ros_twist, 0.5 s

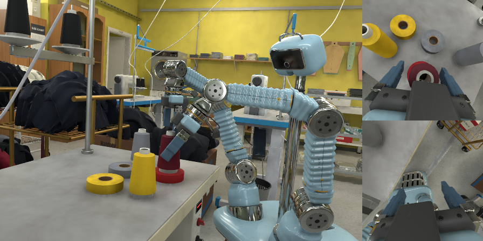R 425 -203 911, 0 0 -100, 0 -100 0, 94. L 564 98 884, 54 -19 -82, -33 -94 0, 94. Camera 886 887 1090, -42 -90 -13, -91 41 7

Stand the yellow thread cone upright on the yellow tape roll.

right_twist: {linear: {x: 0.000, y: 0.000, z: 0.000}, angular: {x: 0.00, y: 0.00, z: 0.00}}
right_gripper: {position: 0.094}
left_twist: {linear: {x: -0.102, y: 0.078, z: 0.106}, angular: {x: -0.05, y: -0.15, z: -0.07}}
left_gripper: {position: 0.094}
